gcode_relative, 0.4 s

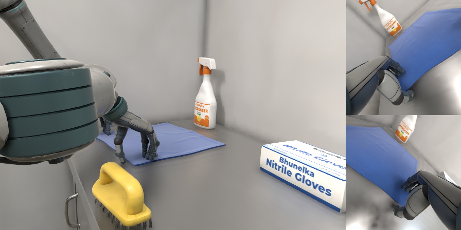R 530 169 16, 1 1 -100, 97 26 1, 50, tips 15 15 122, 21 80 123, 4 80 123, -12 81 120, -28 82 106. L 462 417 15, 1 1 -100, -96 -27 -1, 51, tips 15 -15 122, 21 -80 123, 4 -80 123, -12 -80 120, -27 -82 106. Camera 378 -497 276, 35 91 -21, 94 -35 3

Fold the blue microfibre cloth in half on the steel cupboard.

T1 G91 G1 X9.7 Y2.3 Z-0.2 A0.0 B0.0 C0.0 S36.4
T1 M100 (thumb) 0.5 4.9 -0.5
T1 M100 (index) 0.0 -7.1 0.0
T1 M100 (middle) 0.0 -7.7 -0.4
T1 M100 (ring) 0.0 -9.3 0.1
T1 M100 (little) 0.2 -7.8 1.5
T2 G91 G1 X9.2 Y2.3 Z3.5 A0.0 B0.0 C0.0 S37.7
T2 M100 (thumb) 0.0 -5.5 -1.0
T2 M100 (index) -0.1 1.2 -1.2
T2 M100 (middle) 0.0 2.5 -0.4
T2 M100 (ring) 0.0 4.8 0.0
T2 M100 (little) 0.1 5.8 1.8
